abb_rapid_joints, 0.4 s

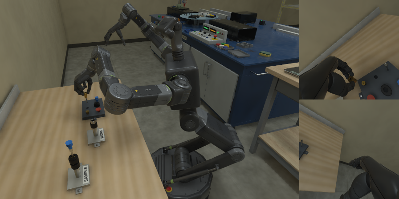R joints 133 51 -74 105 -88 104 -125, 451 -223 1153, 0 0 -100, 100 0 0, 96, tips 15 -12 123, 21 106 124, 4 106 125, -13 107 122, -28 104 102. L joints 114 40 -80 105 68 -102 80, 542 178 1012, 0 0 -100, -94 -35 0, 10, tips 15 -34 124, 23 -59 125, 6 -59 125, -10 -42 56, -22 -42 51. Torso joints 180. Camera 147 1084 1525, 5 -85 -52, -100 -6 -1
T_ROB_R: MoveAbsJ [133.3,50.8,-73.7,105.4,-88.2,103.9,-125.5], vmax, fine, tool0;
T_ROB_R: g_MoveTo 96.0;
T_ROB_R: Set_thumb [14.9,-12.0,123.1];
T_ROB_R: Set_index [21.1,105.7,124.2];
T_ROB_R: Set_middle [3.9,106.2,125.3];
T_ROB_R: Set_ring [-12.5,106.7,121.6];
T_ROB_R: Set_little [-28.2,104.4,102.2];
T_ROB_L: MoveAbsJ [114.3,40.1,-79.9,105.1,68.5,-101.6,79.9], vmax, fine, tool0;
T_ROB_L: g_MoveTo 10.5;
T_ROB_L: Set_thumb [15.2,-33.7,123.7];
T_ROB_L: Set_index [23.4,-58.9,124.9];
T_ROB_L: Set_middle [6.5,-59.4,125.1];
T_ROB_L: Set_ring [-10.0,-42.1,56.2];
T_ROB_L: Set_little [-21.7,-41.7,51.3];
Set_torso [180.4];

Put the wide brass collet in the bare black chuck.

T_ROB_R: MoveAbsJ [133.3,50.8,-73.7,105.4,-88.3,103.9,-125.5], vmax, fine, tool0;
T_ROB_L: MoveAbsJ [114.6,56.9,-75.4,114.6,72.2,-102.4,72.2], vmax, fine, tool0;
T_ROB_L: g_MoveTo 0.0;
T_ROB_L: Set_thumb [15.9,-42.1,121.2];
T_ROB_L: Set_index [22.5,-54.0,123.3];
T_ROB_L: Set_middle [6.2,-54.1,123.0];
T_ROB_L: Set_ring [-10.4,-41.7,56.6];
T_ROB_L: Set_little [-21.1,-40.8,51.9];
